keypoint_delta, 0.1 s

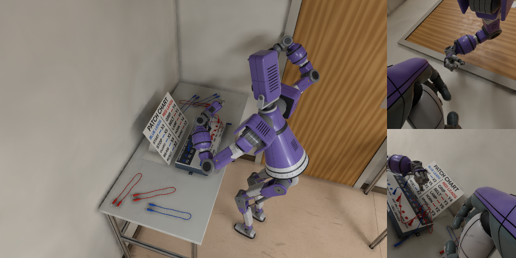R 458 1047 1654, -26 96 -8, -92 -27 -28, 10, tips 17 29 106, 18 65 108, 6 43 74, -10 40 66. L 167 1202 1450, 34 35 87, -64 77 -5, 11, tips 17 -28 106, 17 -65 108, 6 -44 74, -10 -40 66. Base. Camera 1466, 0 70 71, 100 1 0

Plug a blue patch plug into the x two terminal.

R500500500504501502496499499t500500500i500501500m500500500r500500499 L497499491502465514505456506t500500500i500499500m500500499r500500500 B500500500
